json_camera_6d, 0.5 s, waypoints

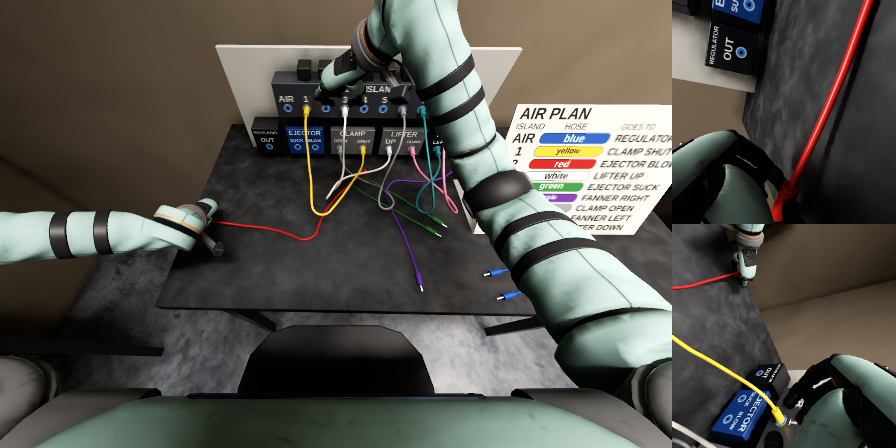R 11 -233 440, 11 8 99, -99 -9 12, 14, tips 14 21 90, 14 58 92, 5 36 62. L -341 -10 595, -47 34 81, -19 86 -47, 3, tips 15 -27 90, 15 -48 92, 6 -38 53. Base. Head 0 52. Camera 520, 0 -52 -85
{"right": {"position": [0.011, -0.233, 0.440], "rotation": [-0.096, 0.993, -0.075, -0.989, -0.087, 0.116], "gripper": 0.014, "thumb": [0.014, 0.021, 0.090], "index": [0.014, 0.058, 0.092], "middle": [0.005, 0.036, 0.062]}, "left": {"position": [-0.341, -0.010, 0.595], "rotation": [0.862, 0.374, 0.343, -0.188, 0.864, -0.468], "gripper": 0.003, "thumb": [0.015, -0.027, 0.090], "index": [0.015, -0.048, 0.092], "middle": [0.006, -0.038, 0.053]}, "base": [0.000, 0.000, 0.000], "head": [0.001, 0.908]}

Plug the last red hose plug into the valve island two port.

{"right": {"position": [-0.039, -0.220, 0.450], "rotation": [-0.128, 0.989, -0.069, -0.988, -0.122, 0.091], "gripper": 0.014, "thumb": [0.014, 0.021, 0.090], "index": [0.014, 0.058, 0.091], "middle": [0.005, 0.037, 0.061]}, "left": {"position": [-0.417, 0.013, 0.580], "rotation": [0.867, 0.352, 0.353, -0.161, 0.867, -0.471], "gripper": 0.000, "thumb": [0.016, -0.034, 0.087], "index": [0.016, -0.041, 0.088], "middle": [0.006, -0.038, 0.053]}, "base": [0.000, 0.000, 0.000], "head": [0.002, 0.908]}
